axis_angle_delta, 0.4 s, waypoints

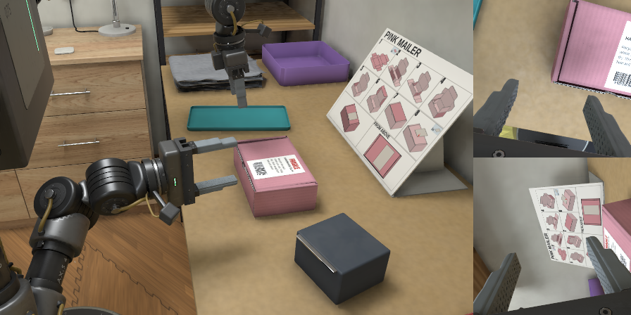R 448 -133 175, 99 14 0, 0 0 -100, 70. L 531 135 184, 14 -1 -99, -3 -100 0, 69. Base. Camera 306 -772 585, 20 83 -52, 97 -24 0

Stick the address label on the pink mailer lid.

right position: 0.0 0.0 0.0; rotation: -0.22 0.91 -0.36 0.2
left position: -0.5 4.6 1.7; rotation: 0.56 0.81 0.20 0.3
base: 0.0 0.0 0.0
